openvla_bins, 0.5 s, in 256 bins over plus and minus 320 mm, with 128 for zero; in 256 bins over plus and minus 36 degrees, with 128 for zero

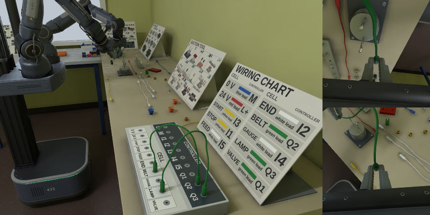R -286 -306 1386, 28 45 85, 90 18 -39, 11. L -306 -371 1649, -13 71 69, -94 13 -31, 11. Base. Camera 1267, 0 -91 -42

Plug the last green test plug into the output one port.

131 114 112 128 179 152 0 151 116 106 73 137 112 0 128 128 128
